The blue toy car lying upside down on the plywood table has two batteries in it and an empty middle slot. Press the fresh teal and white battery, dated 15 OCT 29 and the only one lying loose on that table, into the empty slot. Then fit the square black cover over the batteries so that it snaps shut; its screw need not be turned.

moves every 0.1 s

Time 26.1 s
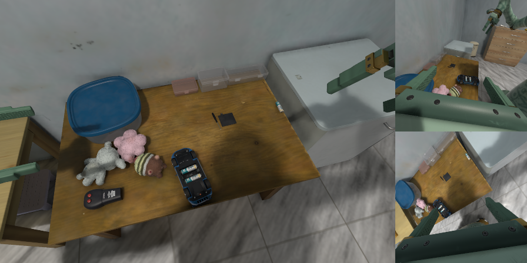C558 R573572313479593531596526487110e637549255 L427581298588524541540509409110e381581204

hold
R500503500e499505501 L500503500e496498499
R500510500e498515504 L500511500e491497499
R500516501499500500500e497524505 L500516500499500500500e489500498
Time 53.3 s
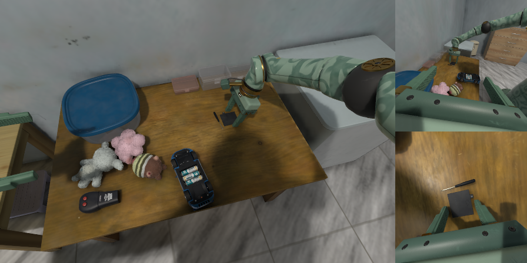C558 R532653361472596492472500596061e573563309 L428581294588524541540509409110e377573199

hold
R500501500500500500496
hold
R500501499499500500496
hold
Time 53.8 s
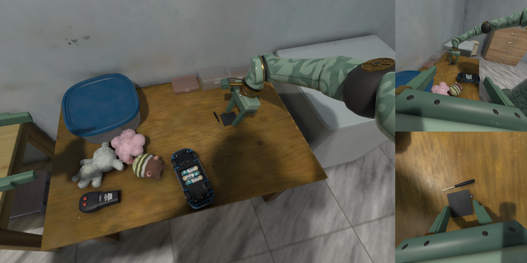C558 R532653361472596492472500596054e573563309 L428581294588524541540509409110e377573199

R500501499500500500496
hold
R500501498499500500496
hold
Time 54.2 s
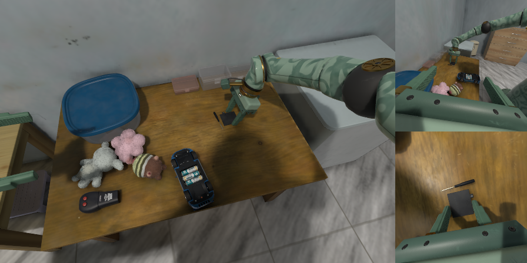C558 R532653361472596492472500596051e573563309 L428581294588524541540509409110e377573199

R500501498500500500496
hold
R501501499499500500505
hold
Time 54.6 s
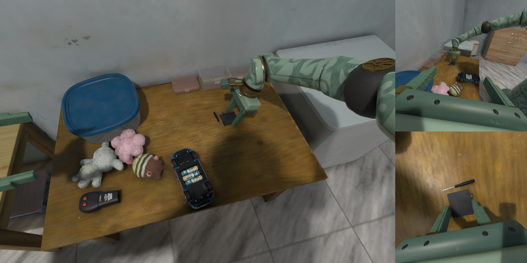C558 R532653361472596492472500596050e573563309 L428581294588524541540509409110e377573199

hold
hold
R500494499
R500485499500500499500
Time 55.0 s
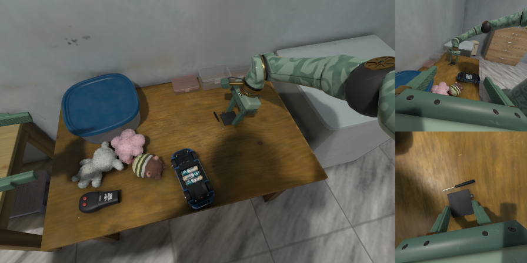C558 R532652361472596492472500596050e573563309 L428581294588524541540509409110e377573199

R500470498503500498500
R498460495506499497500
R492463484510499495500
R485473472514499493500
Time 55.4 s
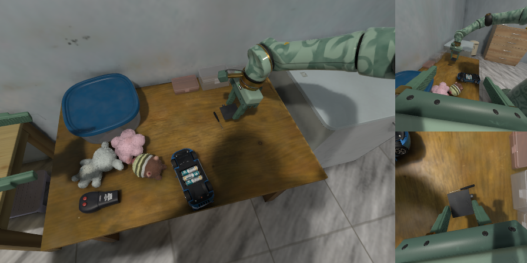C558 R529637356478597504471490595050e584549311 L428581294588524541540509409110e377573199

R480485463515499494500
R476494458513499495500
R474499456509499497500e488489505
R474499455503499499500e486495505
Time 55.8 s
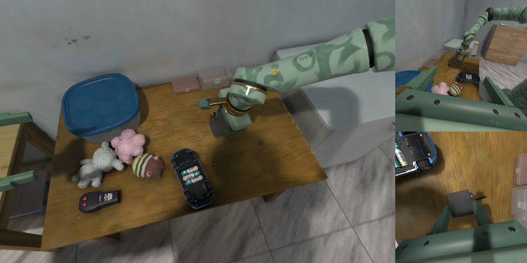C558 R518635338484597520468475591050e585540312 L428581294588524541540509409110e377573199

R474499454496498502500e489501503
R473499453489496505500
R473499454485495505500
R475500457484495505500
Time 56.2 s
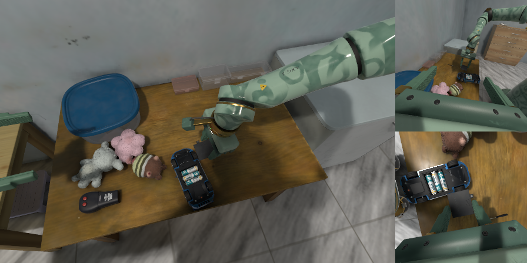C558 R507635318478597503464488592050e580541313 L428581294588524541540509409110e377573199

R477501461486496505500
R480502466489497504500
R485506475493498502500
R491509484497499501500
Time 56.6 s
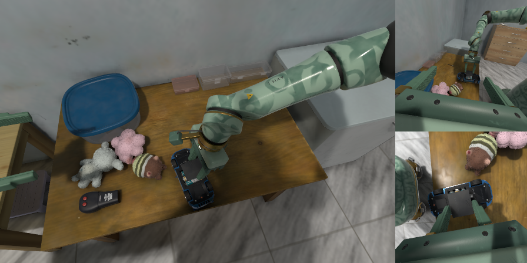C558 R499637305474596489460500592050e576546313 L428581294588524541540509409110e377573199

R495508492
R498506497
R500504499
R500502500500499500500
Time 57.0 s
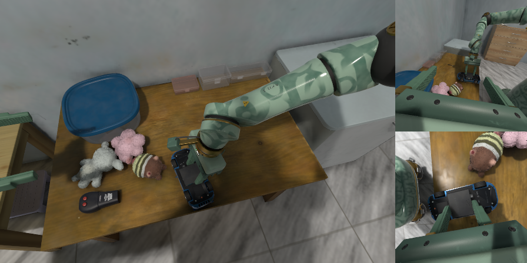C558 R498640304473596489460500592050e574549313 L428581294588524541540509409110e377573199

R500500500
hold
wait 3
R500501500
R500503501500501500500
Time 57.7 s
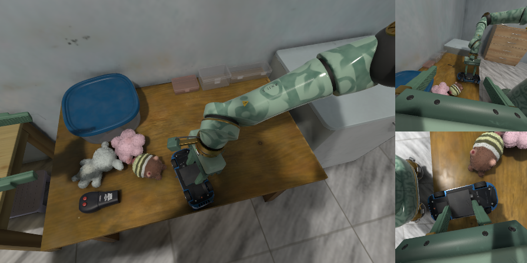C558 R498640304473596488459500591050e574549313 L428581294588524541540509409110e377573199

R500504501
R500504500
hold
R500501499
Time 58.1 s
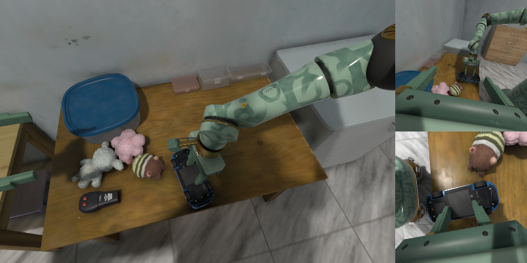C558 R498642304473596488460500592050e574551313 L428581294588524541540509409110e377573199

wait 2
R500499500
hold
R500499500500500500490
hold
R500499499500500500515
R500499499500500500507
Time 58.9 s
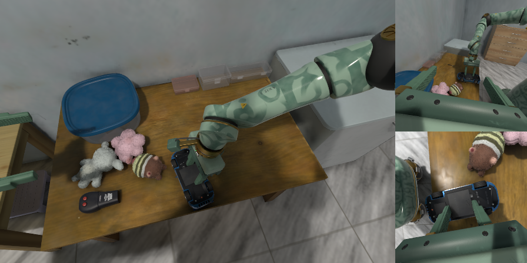C558 R498642304473596488460500592055e573551313 L428581294588524541540509409110e377573199

hold
R500500500
R500499500
R500496500
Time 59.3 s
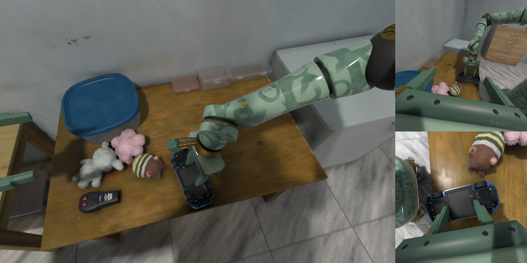C558 R498642304474596488460500592057e573551313 L428581294588524541540509409110e377573199

R500494499
R498494498
R495495498500500500460
R493496497500500500460
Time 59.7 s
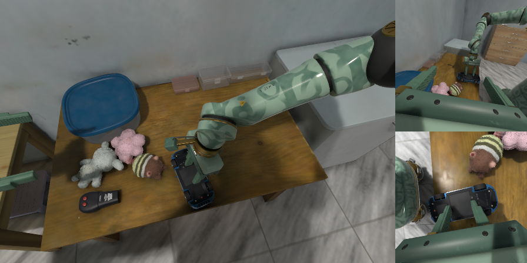C558 R497639304473596488460500592031e573550313 L428581294588524541540509409110e377573199

R493498496500500500463
R494501497
R496503498
R499505499
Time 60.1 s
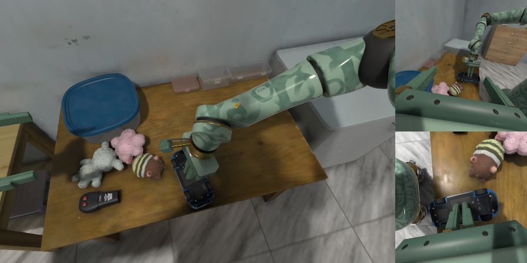C558 R494640303474596488460500592008e570550313 L428581294588524541540509409110e377573199

R500508499
R500507500
R500504500
hold
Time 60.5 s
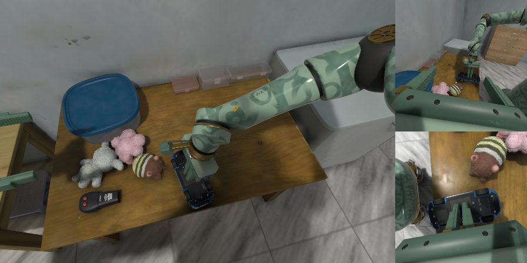C558 R494642303473596488460500592008e570552313 L428581294588524541540509409110e377573199

hold
R501496500e499494502
R502486499
R504470496
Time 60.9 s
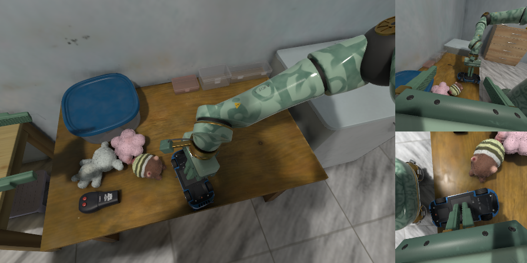C558 R495638302474596488460500592008e570549313 L428580294588524541540509409110e377573199

R509459491500500500540
R515463486500500500540
R518472483500500500540
R516482485500500500540
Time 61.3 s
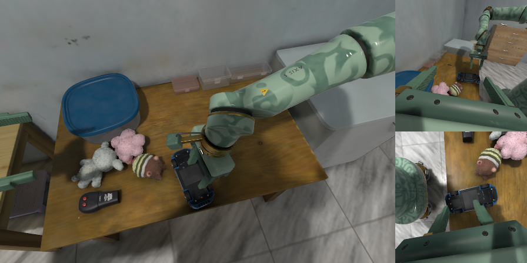C558 R501623296473596489460499592071e578539313 L428580294588524541540509409110e377573199

R511490489499500499534
R506495493
hold
R501499499
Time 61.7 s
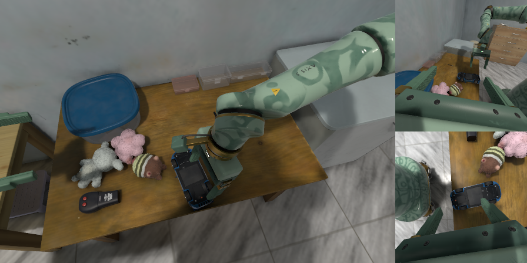C558 R503622294474596488460501592090e581538313 L428580294588524541540509409110e377573199

hold
hold
hold
hold
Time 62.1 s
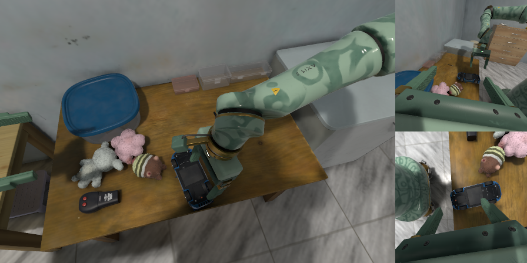C558 R503622294474596488460501592090e581538313 L428580294588524541540509409110e377573199

hold
hold
hold
hold
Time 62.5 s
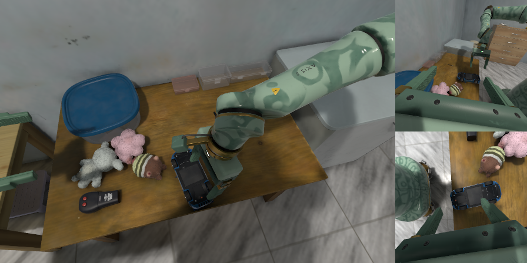C558 R503622294474596488460501592090e581538313 L428580294588524541540509409110e377573199

done
